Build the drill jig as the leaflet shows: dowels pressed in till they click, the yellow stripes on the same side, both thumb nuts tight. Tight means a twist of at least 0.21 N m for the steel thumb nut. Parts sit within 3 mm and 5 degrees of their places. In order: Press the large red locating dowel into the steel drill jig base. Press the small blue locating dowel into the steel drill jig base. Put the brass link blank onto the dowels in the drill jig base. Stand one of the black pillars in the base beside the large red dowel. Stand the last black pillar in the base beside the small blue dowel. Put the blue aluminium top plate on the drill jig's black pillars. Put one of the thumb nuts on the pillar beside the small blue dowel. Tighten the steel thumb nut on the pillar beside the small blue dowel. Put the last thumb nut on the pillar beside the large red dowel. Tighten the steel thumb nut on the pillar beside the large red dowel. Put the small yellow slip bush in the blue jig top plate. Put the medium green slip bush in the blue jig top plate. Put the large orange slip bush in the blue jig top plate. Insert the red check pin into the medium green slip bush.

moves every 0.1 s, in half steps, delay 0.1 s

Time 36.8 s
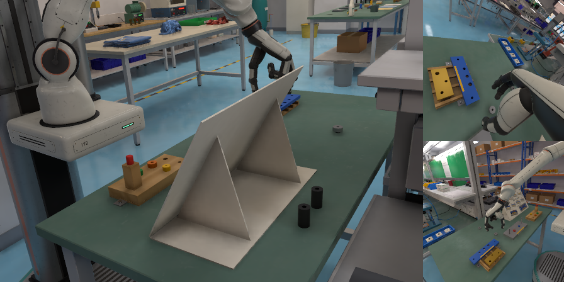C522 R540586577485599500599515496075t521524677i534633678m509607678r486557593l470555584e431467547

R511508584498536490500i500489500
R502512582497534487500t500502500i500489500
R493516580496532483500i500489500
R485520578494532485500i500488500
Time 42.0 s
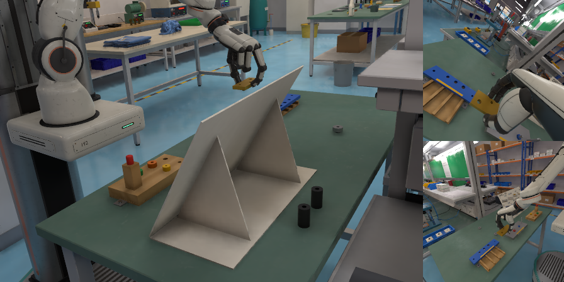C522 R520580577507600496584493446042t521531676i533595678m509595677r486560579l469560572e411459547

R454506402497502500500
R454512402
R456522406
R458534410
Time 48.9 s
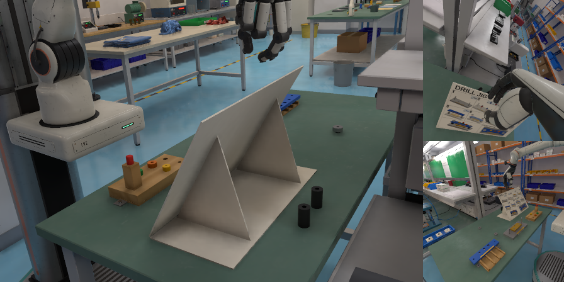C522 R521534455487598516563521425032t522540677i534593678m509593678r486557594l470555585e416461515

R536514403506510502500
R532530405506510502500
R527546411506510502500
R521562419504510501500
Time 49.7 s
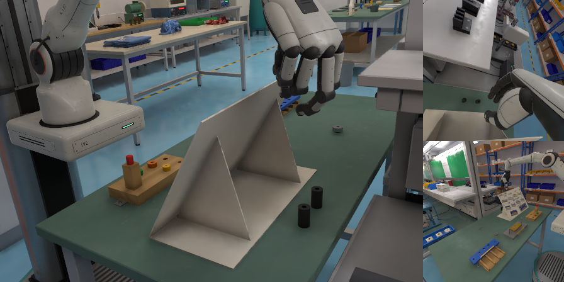C522 R532556420485595529551532420032t522540677i534593678m509593678r486557594l470555585e439486489

R500602487500504500500
R505602504499504502500
R514598524496500505500
R525590544495496506500
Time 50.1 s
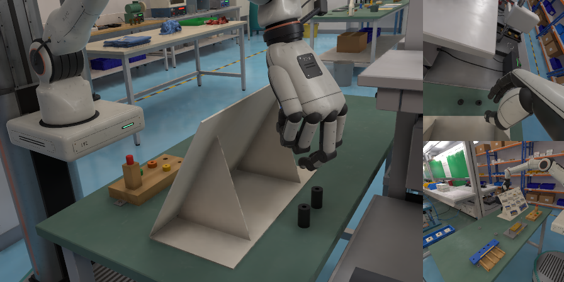C522 R533579418484594531549534420032t522540677i534593678m509593678r486557594l470555585e443491487

R535578561494494508500
R542562566492492506500
R542546559492492506500
R535530542494492508500
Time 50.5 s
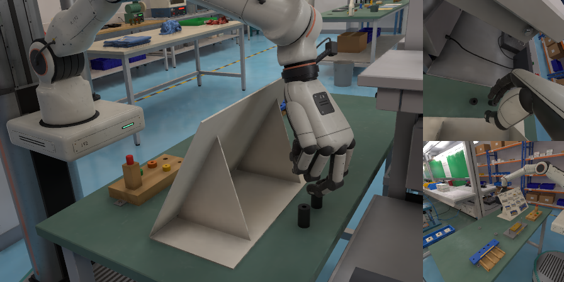C522 R541595430477594526551534421032t522540677i534593678m509593678r486557594l470555585e451497491

R524518528
R511506515499498502500
hold
hold
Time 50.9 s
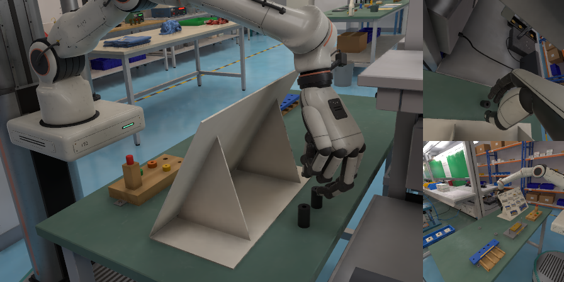C522 R546599435473594522552534422032t522540677i534593678m509593678r486557594l470555585e454500493

hold
R499504502
R500510503500500497500
R500518503
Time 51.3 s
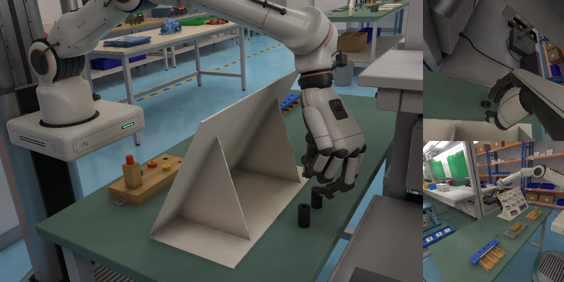C522 R546600436473594523553534422032t522540677i534593678m509593678r486557594l470555585e454500493

R500522503
R499526502
R497526500
R497518500
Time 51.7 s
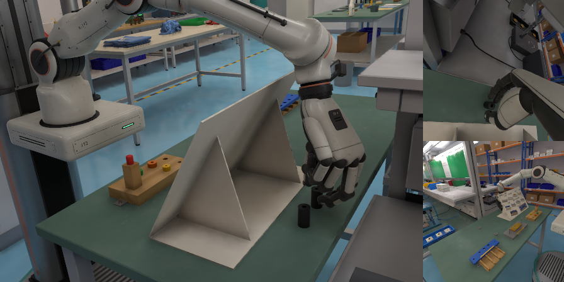C522 R546606436474594523553534422032t522540677i534593678m509593678r486557594l470555585e455502493

R497510500
hold
R497500500
hold
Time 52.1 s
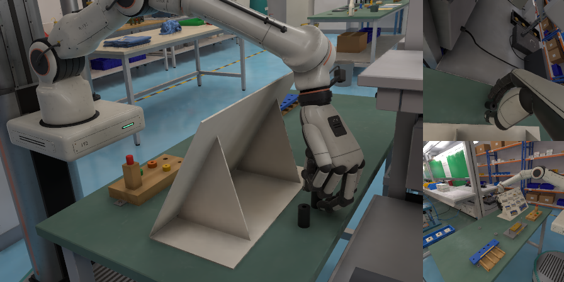C522 R546608436474594522553533422032t522540677i534593678m509593678r486557594l470555585e455503493

Rt500504500i500498500m500497500
Rt500506500i500495500m500495500
Rm500495500
Rt500501500i500495500m500494500
Rt500499500i500495500m500494500
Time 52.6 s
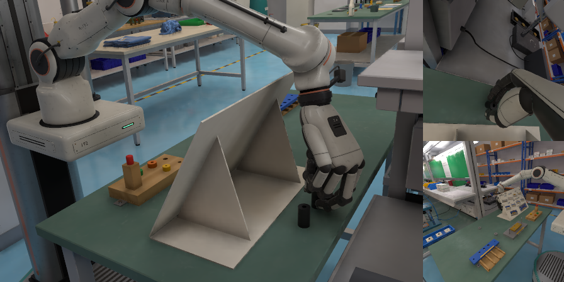C522 R546608436474594522553533422022t522545677i534588678m509587678r486557594l470555585e455503493

Ri500495500m500499500
Ri500495500
Rt500503499i500499500m500498499
Rt500507498i499498499m500495499r500500498l500500499
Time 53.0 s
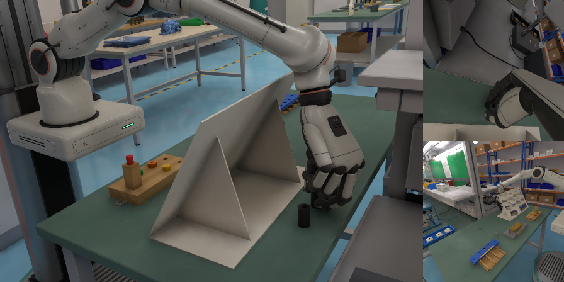C522 R546608436474594522553533422020t522543677i534584679m509586678r486557594l470555585e455503493

Rt500509498i499498499r500500496l501500496
Ri499497499r500500496
Rm499496498r500500496l501501496
Rt501508498i499496498m499495497r500500496l501501496
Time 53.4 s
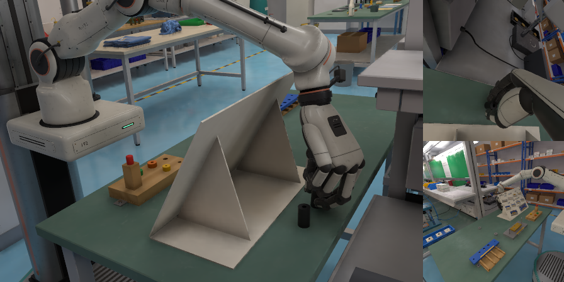C522 R546608436474594522553533422017t521546676i534584678m509584678r486557589l470556580e455503493

Rr500500496
R496498502r500501496l500501497
Rm500496499r499501496l500501497
hold
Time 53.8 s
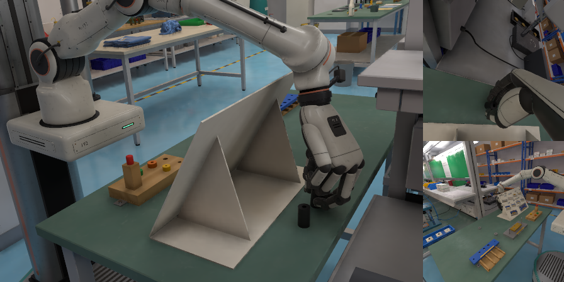C522 R546608436474594522553533422016t521546676i533584677m509583677r486558584l470557576e455502493

Rr499501496l500501497
hold
R497494500
R496484499r500502499l500501499
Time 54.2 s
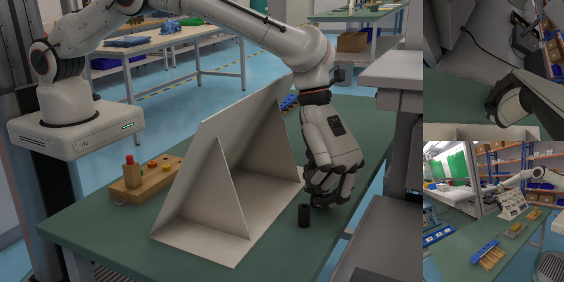C522 R546607436474594522553533422016t522546676i533584677m509583678r486558581l469558573e455502493

R486472491504504498500
R472460477508510496500
R459446461511514493500t500507498i499495499m500495498r500502499
R452432448509514492500t500508498
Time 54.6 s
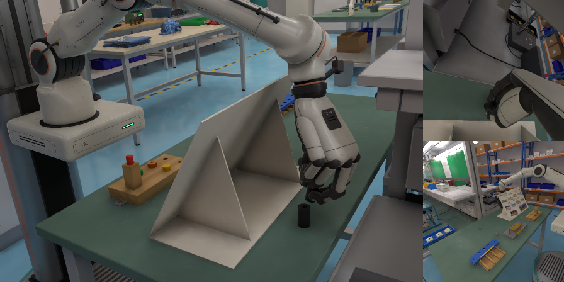C522 R541600432478593529548536420015t522547676i533584677m509583678r486560580l469559572e450497491

R454420446509514492500t500510497i499494498m500494497
R463408451509514492500i499494498
R473402467505510494500
R482396485504508495500
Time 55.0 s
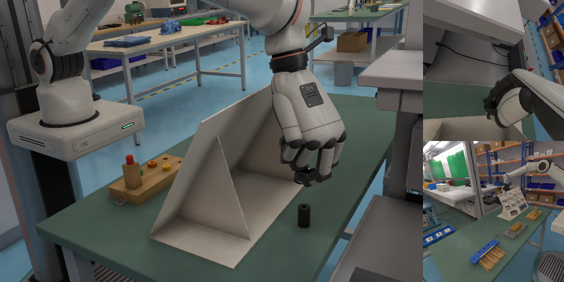C522 R534581422487593535543537418015t521547676i533583677m509583678r486561579l469559572e442490487

R489394507503506497500
R493396521501502498500
R498396534
R498400543502500501500
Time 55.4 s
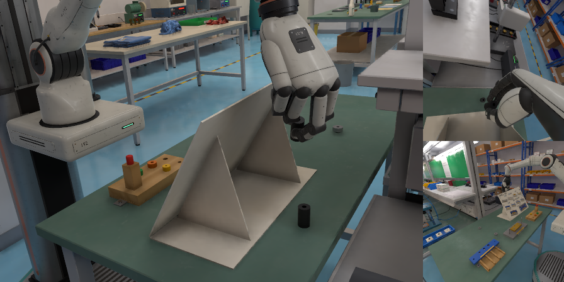C522 R532558425491593536541537417014t521547676i533583677m509583678r486561579l469559572e438483491

R501404555500500500500
R499412564498498499500
R496422577497496500500
R495434587496494502500
